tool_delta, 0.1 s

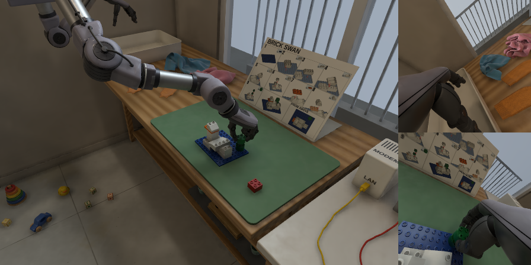R 142 564 728, 0 100 1, 97 0 24, 24, tips 15 25 124, 22 65 126, 5 64 125, -12 43 56, -28 40 51. L -403 369 1495, 0 100 0, -82 0 -58, 96, tips 15 12 123, 26 -105 124, 5 -106 125, -16 -106 122, -40 -102 103. Base. Camera 631, -1 60 80, 100 1 0

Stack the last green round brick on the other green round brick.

R500500501500500500485t502522493i499488497m500491497r500499501l500500500 Lt500500500i500500500m500500500l500500500 B500500500
